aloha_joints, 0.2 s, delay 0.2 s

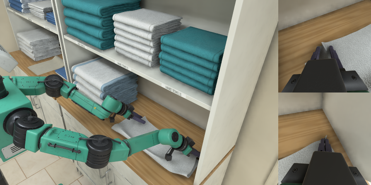R joints 70 58 -86 55 56 -34 42, 640 -570 18, 63 -35 -69, -44 -90 5, 2. L joints 84 -19 -117 51 51 -42 78, 616 -210 24, 67 -29 -68, -38 -93 2, 33. Torso joints 680. Camera -37 -865 810, 58 60 -55, 72 -69 0
[1.463, -0.323, -2.039, 0.883, 0.888, -0.735, 1.357, 0.41, 1.218, 1.013, -1.496, 0.955, 0.975, -0.601, 0.735, 0.03, 0.680]

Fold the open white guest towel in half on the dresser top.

[1.462, -0.327, -2.039, 0.872, 0.896, -0.733, 1.347, 0.32, 1.218, 1.003, -1.498, 0.942, 0.982, -0.601, 0.728, 0.00, 0.680]
